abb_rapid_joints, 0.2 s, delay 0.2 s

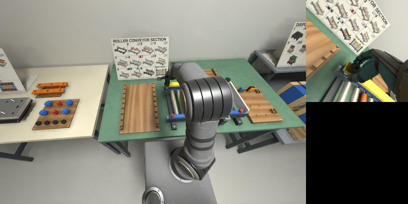R joints -37 14 -38 114 13 20 -4, 520 21 936, -2 0 -100, 100 -7 -2, 36, tips 12 15 105, 20 63 105, 5 63 105. Torso joints 504. Base. Camera 11 153 1465, 57 -4 -82, -7 -100 0
MoveAbsJ [-37.0,13.6,-37.7,113.9,12.7,19.8,-3.9], vmax, fine, tool0;
g_MoveTo 35.9;
Set_thumb [12.4,14.7,104.6];
Set_index [20.2,63.1,105.3];
Set_middle [5.2,63.4,105.4];
Set_torso [504.4];
Set_base [0.0,0.0,0.0];

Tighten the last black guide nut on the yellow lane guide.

MoveAbsJ [0.1,19.3,-10.3,102.5,48.5,45.5,-84.5], vmax, fine, tool0;
g_MoveTo 36.5;
Set_thumb [11.6,14.9,104.6];
Set_index [20.2,62.8,105.3];
Set_base [-0.1,0.1,0.0];
